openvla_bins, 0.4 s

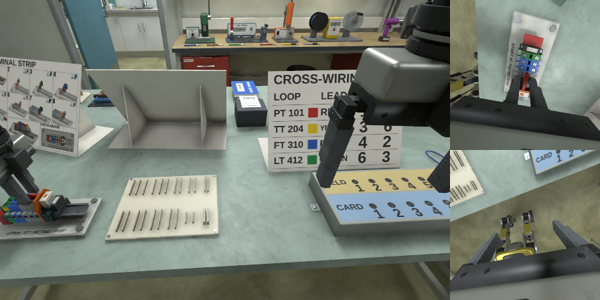R 168 27 233, 0 80 60, 100 4 -5, 110. L -442 97 493, 1 80 60, -5 -60 80, 20. Base. Camera 469, 0 -80 -60

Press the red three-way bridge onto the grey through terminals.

128 128 128 128 128 128 255 128 82 93 128 128 128 172 128 128 128
